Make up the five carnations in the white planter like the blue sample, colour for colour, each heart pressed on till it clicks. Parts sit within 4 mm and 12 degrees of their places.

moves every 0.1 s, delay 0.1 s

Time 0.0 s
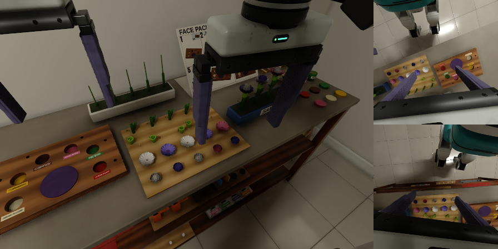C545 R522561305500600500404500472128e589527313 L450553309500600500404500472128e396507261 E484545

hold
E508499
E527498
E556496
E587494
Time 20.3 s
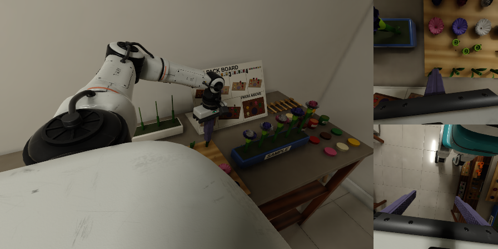C539 R576563214500600500464500593128e590529148 L523640394500600500415500447000e462544361 E569539

hold
hold
hold
hold
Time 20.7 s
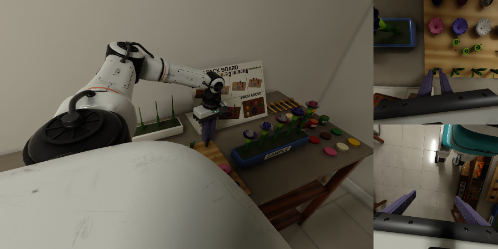C539 R576563214500600500464500593128e590529148 L523640394500600500415500447020e462544361 E569539

L500496500
L500489500
L500483500
L500483500
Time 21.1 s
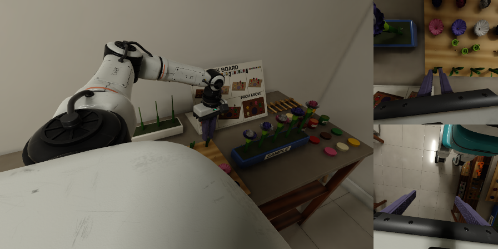C539 R576563213500600500464500593128e590529148 L523635394500600500415500447020e460543361 E569539

L500488500
hold
L500499500
hold
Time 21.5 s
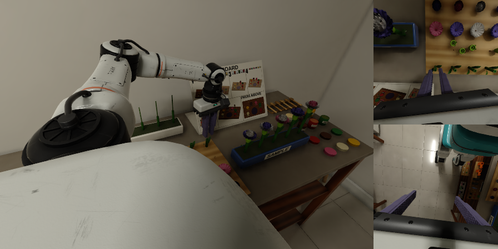C539 R576563214500600500464500593128e590529148 L523632394500600500415500447020e459543360 E569539

hold
L501507501
L501514502
L500514501
L500511500
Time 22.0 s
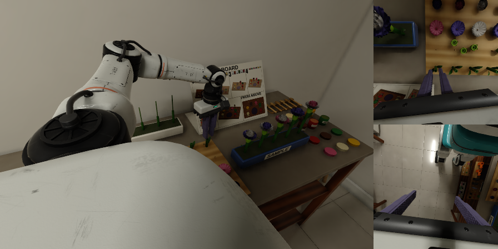C539 R576563214500600500464500593128e590529148 L523636395500600500415500447020e461543361 E569539

L500509500
L501508500
hold
hold
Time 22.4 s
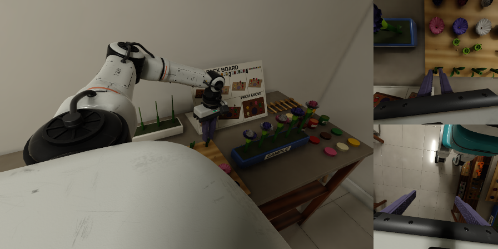C539 R576563214500600500464500593128e590529148 L523640395500600500415500447020e462544361 E569539

L500500501500500499480
hold
hold
hold
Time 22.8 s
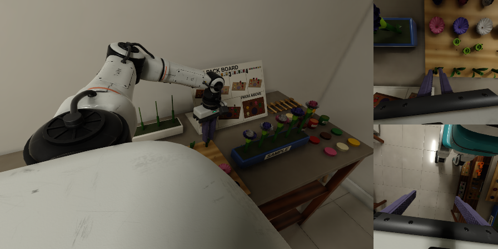C539 R576563214500600500464500593128e590529148 L523640395501600500415500447020e462544361 E569539

hold
hold
hold
hold
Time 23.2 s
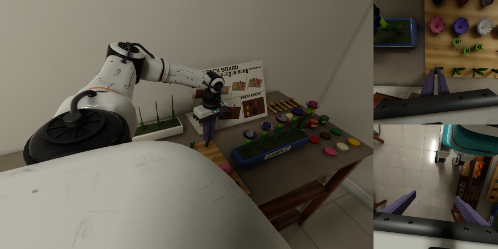C539 R576563214500600500464500593128e590529148 L523640395501600500415500447010e462544361 E569539

L500490500
L499480500
L497472501500501501500
L493467504500502501500
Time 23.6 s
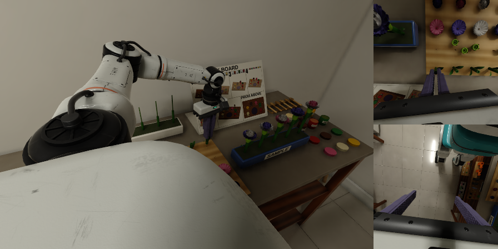C539 R576563214500600500464500593128e590529148 L523634395501600500415500448010e460543361 E569539

L488463510500505500500
L481460515500508500500
L477459517500510501500
L475459517500510501500
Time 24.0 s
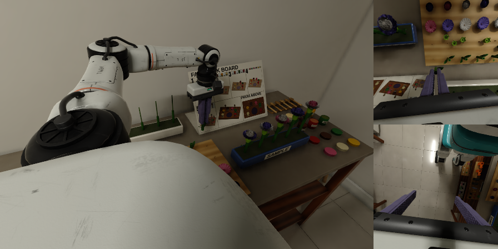C539 R576563214500600500464500593128e590529148 L515614401501600500409501458010e452542359 E569539

L474459518500511501500
L474460519500511501500
L475462519500511501500
L475463518500511500500
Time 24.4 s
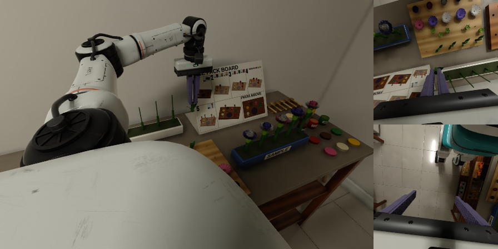C539 R576563214500600500464500593128e590529148 L505598408501600500404501472010e449541358 E569539

L474464521500511501500
L471466524501512501500
L470468526501513501500
L470472526501513501500
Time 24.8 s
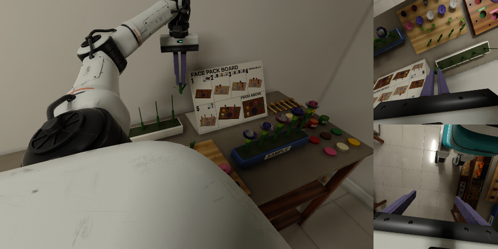C539 R576563214500600500464500593128e590529148 L490581419501600500400501492010e453538359 E569539

L478486519501510501500
L487499511501506502500
L494502506501503501500
hold
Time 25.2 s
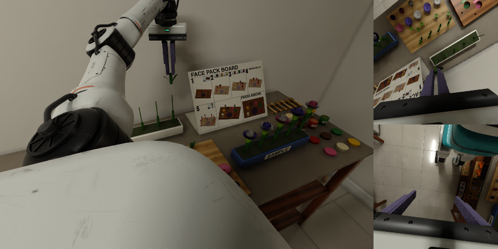C539 R576563213500600500464500593128e590529148 L484578425501600500400501503010e457536360 E569539

hold
hold
hold
L501509500
L501517501500501501500
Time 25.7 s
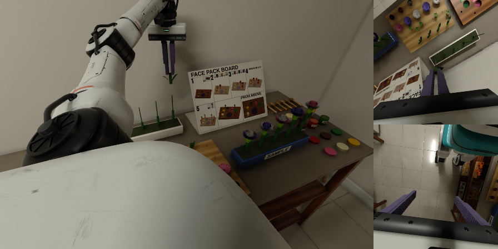C539 R576563214500600500464500593128e590529148 L484578425501600500400501503010e456537360 E569539

L500519501
L500517500
L500514499
L500511499
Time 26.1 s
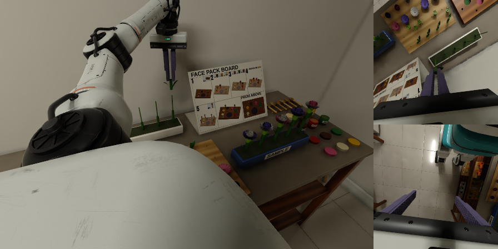C539 R576563214500600500464500593128e590529148 L484586425499600500400499504010e453539359 E569539

L500507500
hold
L500500500
hold
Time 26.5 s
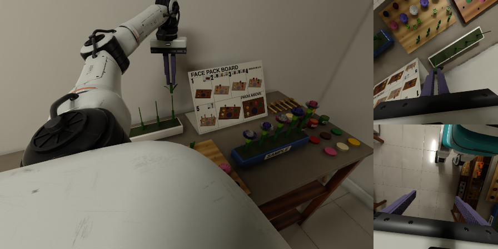C539 R576563214500600500464500593128e590529148 L484588425500600500400500504010e453539359 E569539

hold
L500501500
L500504501
L500506501
L500507500
L500508500
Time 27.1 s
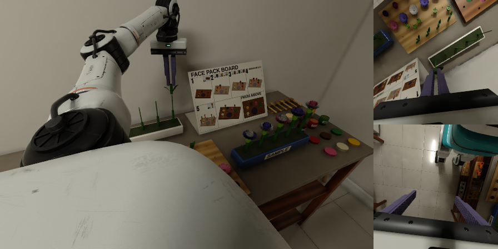C539 R576563214500600500464500593128e590529148 L484590425500600500400500504010e453539359 E569539

L500508500
hold
hold
hold
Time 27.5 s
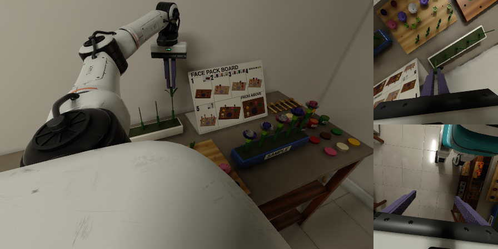C539 R576563214500600500464500593128e590529148 L484593425500600500400500504010e452540359 E569539

L500509501
L500519501
L500524500
L500525500
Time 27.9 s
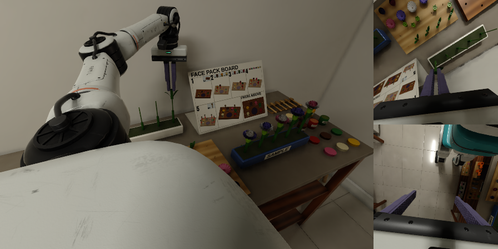C539 R576563214500600500464500593128e590529148 L484598425499600500400499504010e451541358 E569539

L500526500
L499525500
L499519500
L499512500500499499514
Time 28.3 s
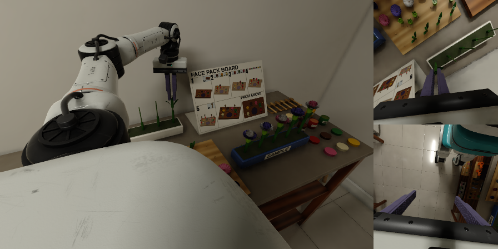C539 R576563214500600500464500593128e590529148 L484610425500600500400500504010e450542358 E569539

L499506500500499500510
hold
hold
hold
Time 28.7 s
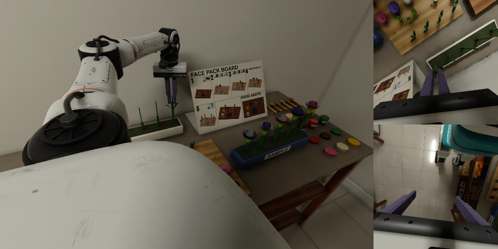C539 R576563214500600500464500593128e590529148 L484612425500600500400500503024e450542358 E569539

L500500500
hold
hold
L500487500
L500473500
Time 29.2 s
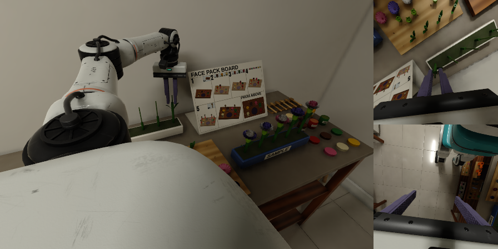C539 R576563214500600500464500593128e590529148 L483612425500600500400500503020e450542358 E569539

L502463496500498500500
L505461491500495500500
L510476481500489500500
L515495473500485500500
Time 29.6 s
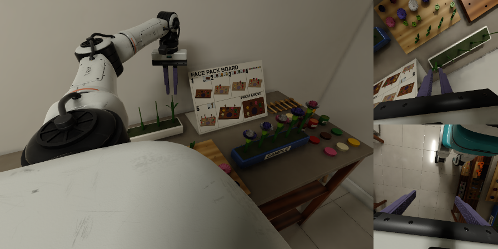C539 R576563214500600500464500593128e590529148 L485596422500600501400500497020e447541357 E569539

L518508470500483500500
L518516469499482500500
L517525469499482500500e488505495
Re501502501 L516532469499483499500e489506495
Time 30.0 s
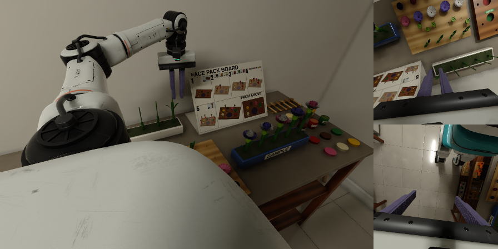C539 R576563214500600500464500593128e590529148 L493600409500600501404500471020e441542354 E569539

L516534470499483499500
L518534470499483499500
L517535469499483500500
L516533471499483499500
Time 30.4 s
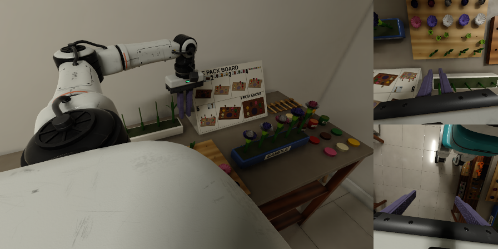C539 R576563214500600500464500593128e590530148 L500615396499600501415500447020e439543353 E569539

L512533478499487499500
L507531485500492499500
L503524493500496499500
L500516498
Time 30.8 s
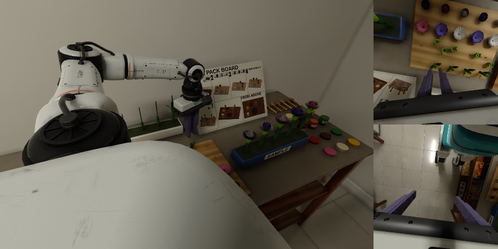C539 R576563213500600500464500593128e590530148 L505628388500600500425500434020e440543354 E569539

L500508500
hold
hold
L501506502
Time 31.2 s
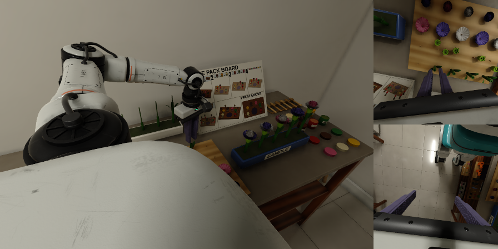C539 R576563214500600500464500593128e590530148 L505632387500600500426500433020e441543354 E569539

L502513503
L501514502
L501512500
L500509500
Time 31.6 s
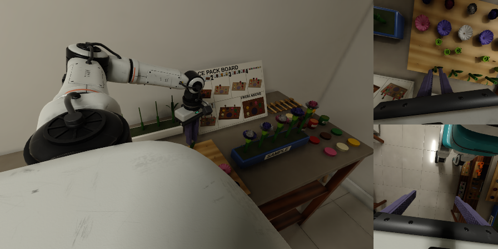C539 R576563213500600500464500593128e590530148 L505637388500600500426500433020e443543355 E569539

L500507500
L500504500
hold
hold
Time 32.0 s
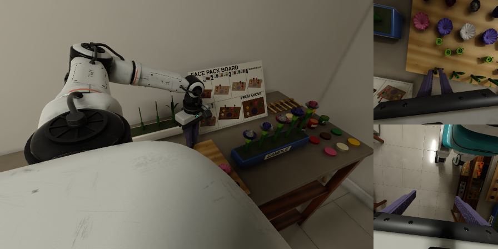C539 R576563213500600500464500593128e590530148 L505640388500600500426500433020e444543356 E569539

L500500500500500500480
hold
hold
hold
hold
